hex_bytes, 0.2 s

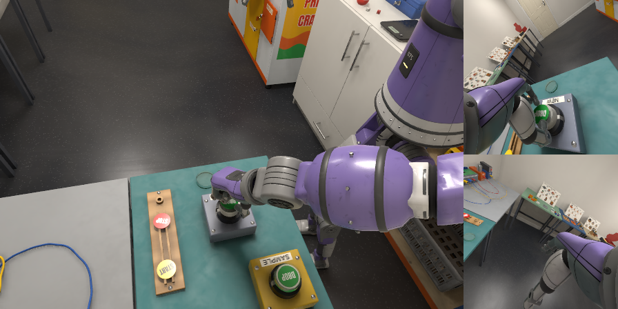R 114 308 786, 0 100 0, -100 0 1, 96, tips 15 -12 123, 21 106 124, 4 106 125, -13 107 122. L 32 571 345, -9 99 -6, 68 2 -73, 20, tips 17 -22 107, 17 -71 108, 6 -44 64, -10 -41 58. Camera 649, 5 76 65, 100 -7 0

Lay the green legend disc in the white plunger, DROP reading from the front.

80080080080080080000080080080080080080080080080080080080080780282A82B83A7F9F05800800800800800800800800800800800800
